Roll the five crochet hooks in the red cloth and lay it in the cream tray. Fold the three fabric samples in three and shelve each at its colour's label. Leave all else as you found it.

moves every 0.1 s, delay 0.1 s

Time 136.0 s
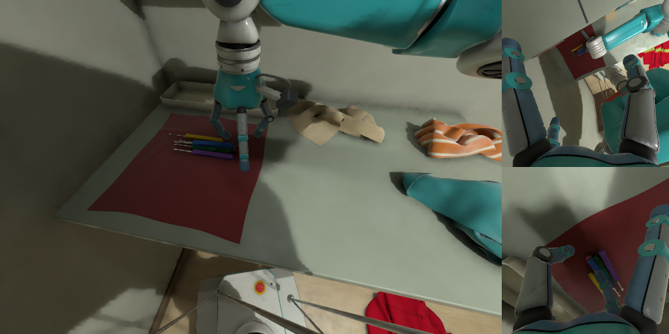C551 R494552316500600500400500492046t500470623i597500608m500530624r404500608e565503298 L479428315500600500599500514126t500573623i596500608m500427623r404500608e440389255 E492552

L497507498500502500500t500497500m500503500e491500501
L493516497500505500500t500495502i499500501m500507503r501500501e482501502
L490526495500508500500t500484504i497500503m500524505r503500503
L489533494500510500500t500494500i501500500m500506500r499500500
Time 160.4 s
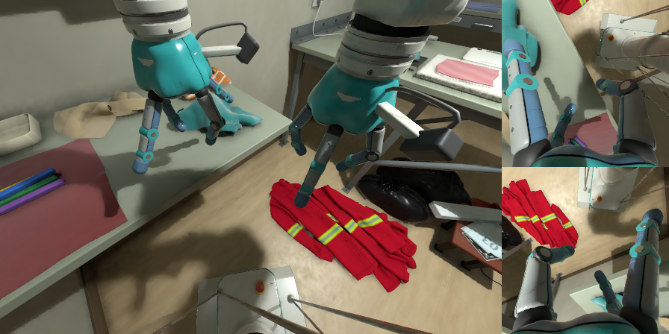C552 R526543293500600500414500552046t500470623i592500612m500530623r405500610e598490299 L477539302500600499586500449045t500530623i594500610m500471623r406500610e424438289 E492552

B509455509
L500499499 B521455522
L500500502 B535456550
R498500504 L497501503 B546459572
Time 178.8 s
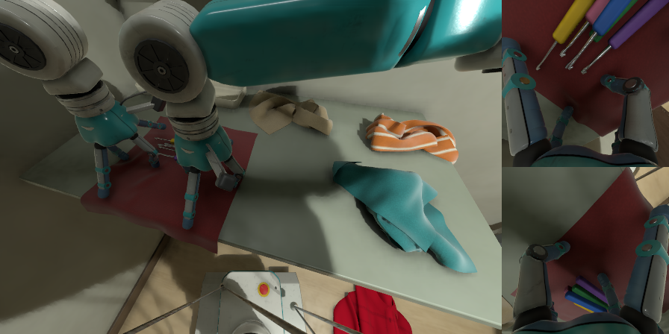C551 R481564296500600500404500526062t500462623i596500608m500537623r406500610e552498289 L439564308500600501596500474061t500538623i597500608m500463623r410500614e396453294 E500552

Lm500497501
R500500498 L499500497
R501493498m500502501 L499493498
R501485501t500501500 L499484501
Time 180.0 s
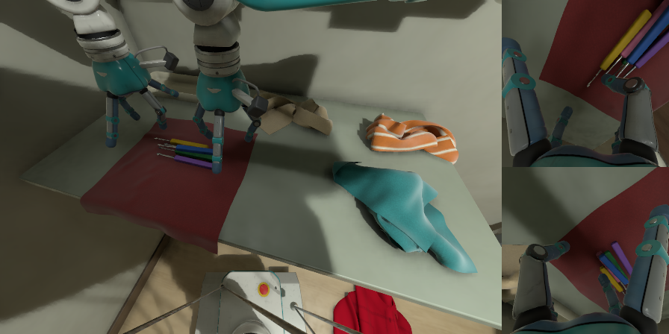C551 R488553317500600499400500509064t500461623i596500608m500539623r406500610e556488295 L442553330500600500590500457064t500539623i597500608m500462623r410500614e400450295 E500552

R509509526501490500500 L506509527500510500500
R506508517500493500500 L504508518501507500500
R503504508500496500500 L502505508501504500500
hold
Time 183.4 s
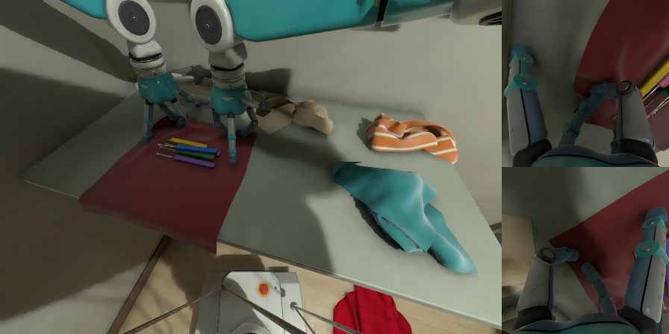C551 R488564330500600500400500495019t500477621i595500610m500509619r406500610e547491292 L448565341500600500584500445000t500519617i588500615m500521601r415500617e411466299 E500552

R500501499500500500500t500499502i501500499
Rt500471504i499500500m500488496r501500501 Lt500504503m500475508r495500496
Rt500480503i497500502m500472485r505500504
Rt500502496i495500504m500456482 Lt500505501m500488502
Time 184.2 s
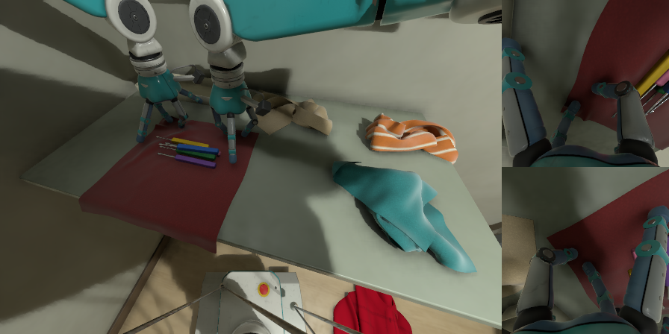C551 R488564330501600500400501495019t500477622i596500609m500509622r405500610e546491292 L449564341500600500584500445030t500522621i596500608m500479621r404500609e411465299 E500552

Rt500502501m500512501 Lt500502501
Rt500500501m500510501
Rt500498501m500509501 Lm500490503
Rt500497501m500508501 Lm500491504
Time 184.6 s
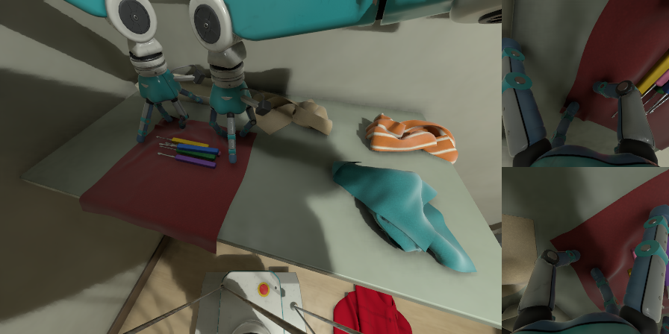C551 R488564330500600500400500495029t500480622i596500609m500522622r404500609e546491292 L449564341500600500584500445033t500524621i596500608m500477622r404500609e411465299 E500552

Rt500496501 Lt500501502m500491504
Rm500505502
R500499499t500495502 L498499500
R500496498t500495502 L498496500
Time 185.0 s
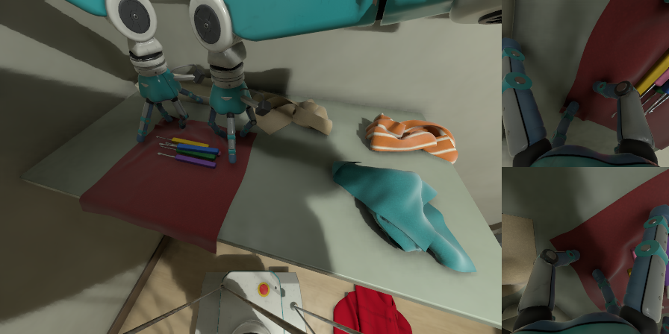C551 R488564330500600500400500495032t500479622i596500609m500525622r404500609e546491292 L449564341500600500584500445034t500524623i596500608m500476623r404500609e411465299 E500552

R500493499t500495502m500503502 L498493499m500492503
R500490500t500494501m500503501 L499491499t500502500m500491502e501491501
R501491500t500494499m500503499 L499492499t500506500m500496499e501493501
R502496499t500499499m500498499 L499495500t500502500m500504498
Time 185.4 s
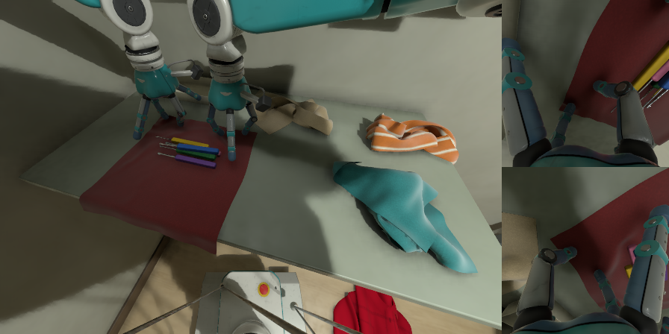C551 R488561330500600500400500495043t500473624i596500609m500529624r404500609e548490292 L448561341500600500584500445045t500525623i596500608m500467626r404500609e410463299 E500552

R503499499t500493499m500506499 L498498501t500509500m500498498
R503499499t500498500m500501500 L497499501t500502500m500503498
R503500499t500490500m500510500 L498500500t500510500m500493499
R502502499t500491500m500509500 L499502500t500509500m500492499
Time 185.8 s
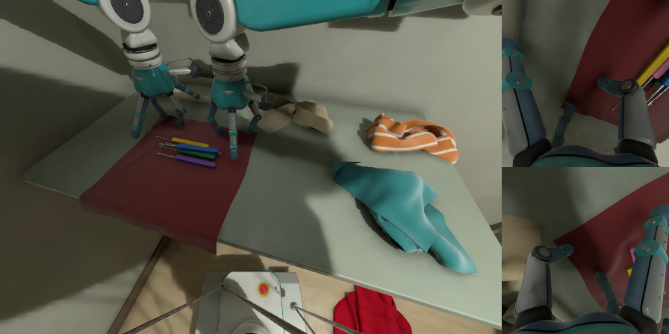C551 R489561330500600500400500495051t500468623i596500609m500532623r404500609e549490293 L447561341500600500584500445050t500532623i596500608m500468624r404500609e410462299 E500552

R501504499 L500504500
R500505499 L500505500
R500503499 L500504499
R500501499
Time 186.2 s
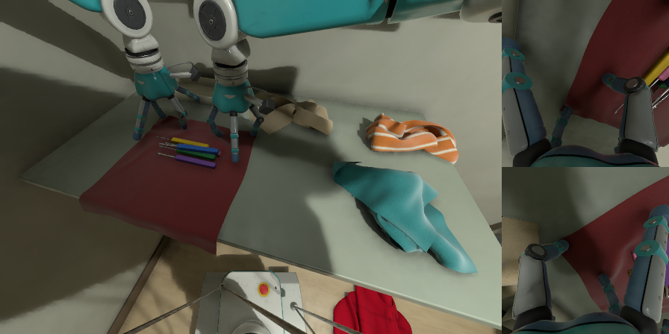C551 R490563330500600500400500495067t500459623i596500609m500540623r404500609e549491292 L447563342500600500584500446067t500540623i596500608m500460623r404500609e410464299 E500552

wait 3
Lm500499501
hold
hold
Rm500501500 L500500499m500499500
hold
hold
Rt500501500m500499500 Lt500499500m500501500
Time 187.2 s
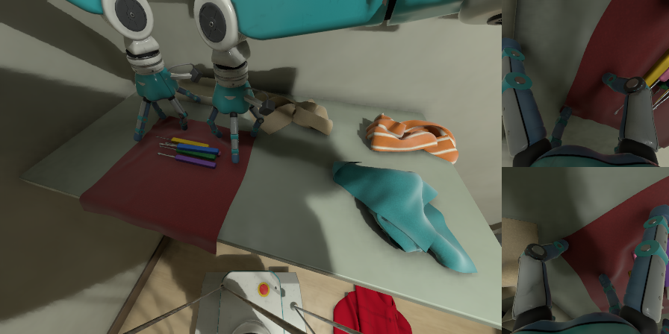C551 R490564330500600500400500495068t500459623i596500609m500540623r404500609e549491292 L447564342500600500584500445068t500541623i596500608m500460623r404500609e411464299 E500552

Rt500502500
Rt500503500m500496500 Lt500497500m500503500
R499499500t500511498i498500501m500484497r503500502 L501500498t500489498i497500503m500515497r502500501
Rt500519495i495500504m500474492r505500504 Lt500482495i495500504m500525493r504500504
Ri495500504m500477493r505500504 Lt500482495m500525493r505500504
Rt500495501i502500498m500508502r497500498 Lt500489497i495500504m500514496r505500504
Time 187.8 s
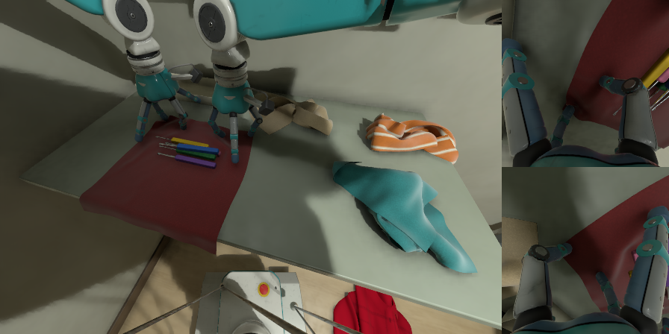C551 R489564330500600500400500495046t500469622i594500610m500528621r407500610e549491292 L447564341500600500584500445047t500531622i595500610m500471621r406500610e411464299 E500552

Rt500487503m500518505r496500497 Lt500499500i499500501m500502500r503500502
Lt500509503i502500498m500488504r498500498
Rt500494501m500509502 Lt500515504i505500496m500480506r494500495
R500499499 Lt500513503i505500496m500481505
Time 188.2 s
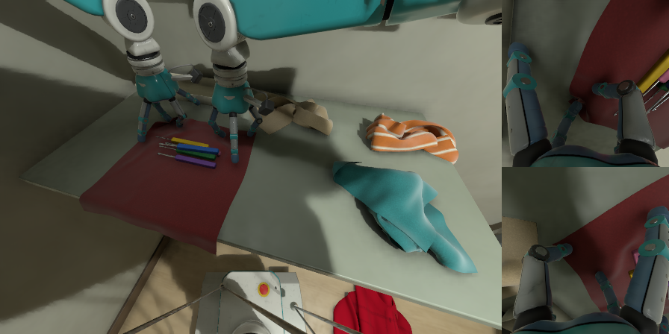C551 R489564330500600500400500495056t500465623i595500609m500534623r404500609e549491292 L447564341500600500584500445029t500524620i591500613m500482618r410500613e411465299 E500552

Rm500502501 Lt500509502
Rm500502500 Lt500506501m500493501
Rm500503500 Lt500504501m500495501
Rt500501500m500501500 L500499499t500502501
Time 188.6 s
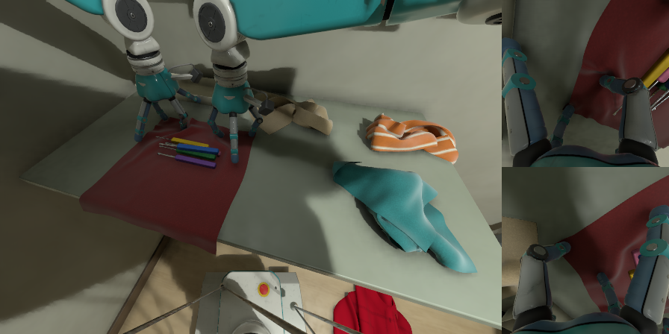C551 R489564330500600500400500495060t500463623i596500608m500536623r404500609e549491292 L447564341500600500584500445059t500537623i596500608m500465623r404500609e411464299 E500552

R499499499t500500501
Rt500504499i499500501m500494499r501500501
Rt500508498i497500502m500487497r504500503 Lt500500499
Rt500512497i495500504m500482496r505500504 Lt500498500m500500501
Rt500499501i501500500m500503501r499500499 Lt500493499m500507499r501500501
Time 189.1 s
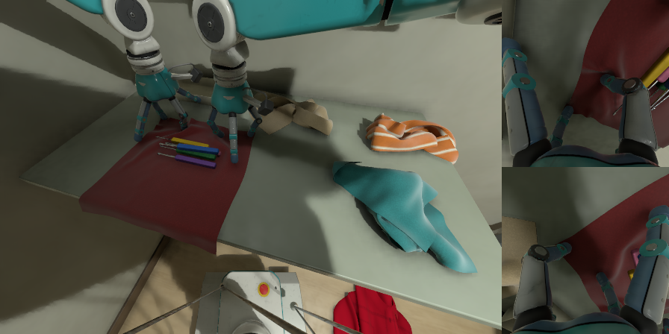C551 R489564330500600500400500495052t500466622i595500609m500532622r405500610e548491292 L448564341500600500584500445061t500538624i596500609m500463623r404500609e411464299 E500552

Ri502500499 Lt500486496i497500502m500518495r505500504
Ri503500498 Lt500481493i494500505m500527490
Ri501500499 L501499499t500487496m500519494r505500504
Rt500497501 Lt500510503i503500498m500488504r496500497
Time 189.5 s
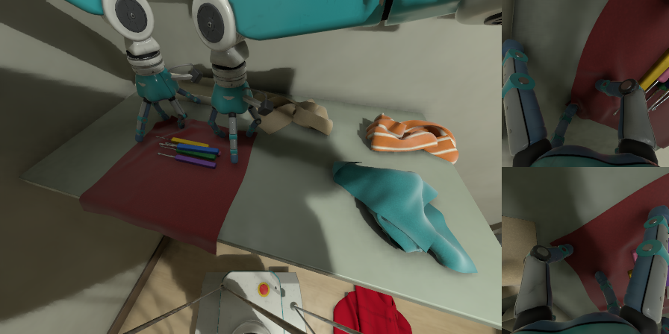C551 R489564330500600500400500495052t500467623i596500609m500532623r405500609e548491292 L447564341500600500584500445034t500525620i594500611m500477620r407500611e411464299 E500552

Rt500497500m500503500
hold
R500499499
Rm500500501 Lm500494501
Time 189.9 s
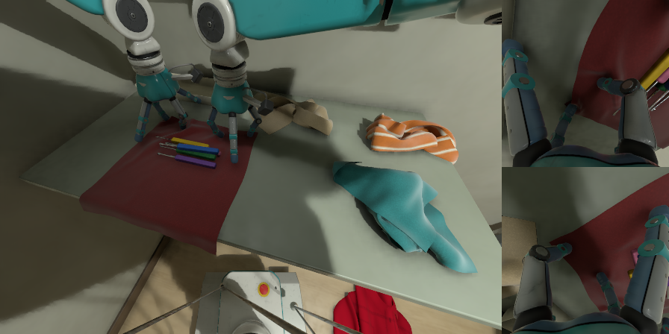C551 R489564330500600500400500495057t500465623i596500609m500535623r404500609e548491292 L448564341500600500584500445050t500533623i595500609m500470623r404500609e411464299 E500552

Rt500501500m500499500 Lt500499500
R499499499t500507498i499500501m500491498r501500501 Lt500499500
Rt500516496i496500504m500478493r505500504 L500499499
Rt500521493i495500504m500472489
Rt500496502i501500499m500506502r499500499 Lm500497500
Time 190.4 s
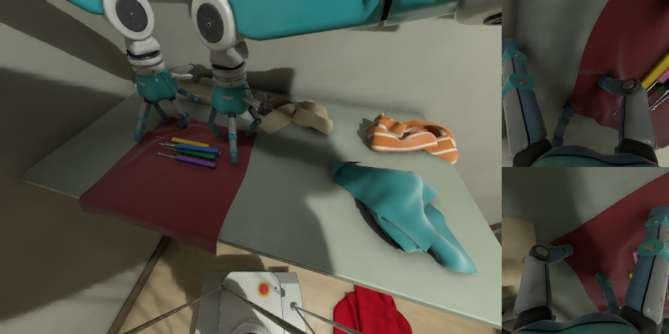C551 R489564329500600500400500495044t500471621i595500609m500528621r405500610e548491292 L448564341500600500584500445054t500534623i596500609m500467623r403500608e411464299 E500552

Rt500490503m500514505 Lt500498500m500502500
R499498499 Lt500493498i498500502m500511497r502500502
Rt500495501m500509502 L501499499t500487496i495500504m500519494r505500504
Lt500486495m500520493r507500505
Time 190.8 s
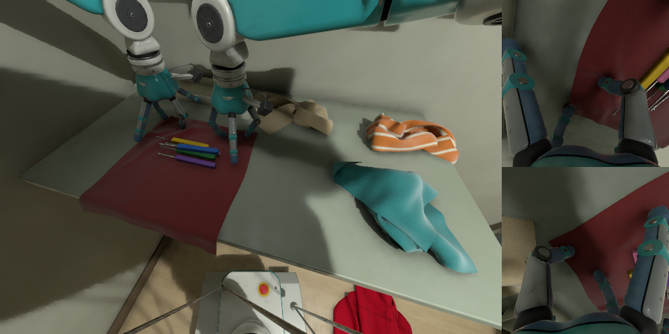C551 R489564329500600500400500495046t500469622i595500609m500529622r405500609e548491292 L448564341500600500584500445050t500532623i596500609m500468623r403500608e411464299 E500552

L501499499t500505501i502500498m500493502r499500499
Rt500501500m500500501 Lt500509503m500488504
Rt500502500m500497500 Lm500486505
Rt500507498i497500503m500490497r503500502
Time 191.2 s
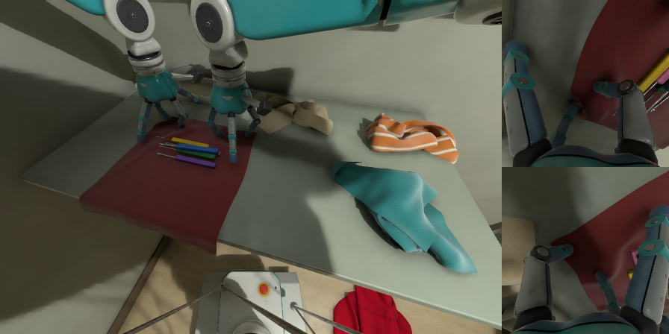C551 R489564329500600500400500495051t500468623i596500609m500532623r404500609e548491292 L448564341500600500584500445040t500528622i594500610m500475621r406500610e411464299 E500552

Rt500500501i501500500m500501500r499500500 Lt500502501m500496501
Rt500500501m500501501 Lt500499500m500501500
Ri501500499 L500499499t500494499i497500502m500508498r502500502
Lt500490497i495500504m500515496r505500504
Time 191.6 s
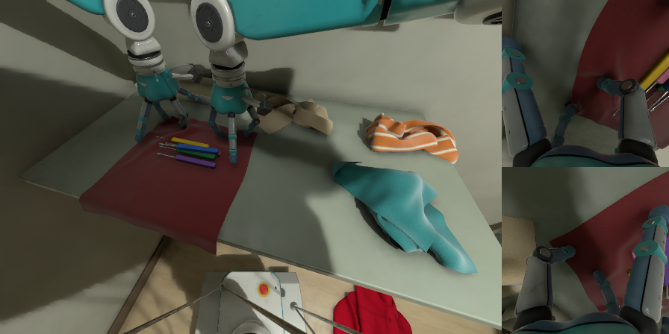C551 R489564329500600500400500495045t500470623i596500609m500529622r405500609e548491292 L448564341500600500584500445047t500531623i596500608m500470622r404500609e411464299 E500552

Rt500499500m500501500 Lt500489497i495500504m500516495
R499499499t500501500m500499500 Lt500503501i502500499m500495502r499500499
Rm500499500 L501498499r496500496
Rm500500501 L501498498i504500497
